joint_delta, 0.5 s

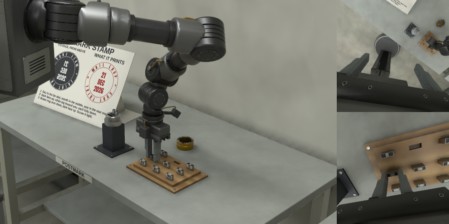R joints 77 56 -124 116 -51 -25 -13, 347 -377 38, 0 0 -100, -39 -92 0, 25. L joints 146 -3 -96 111 -54 47 -143, 313 -50 510, 0 0 -100, 0 -100 0, 110. Torso joints 895. Camera -1116 -1026 890, 85 35 -40, 38 -92 1

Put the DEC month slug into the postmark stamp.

R517507504520480504515496 L500500500501500500501500
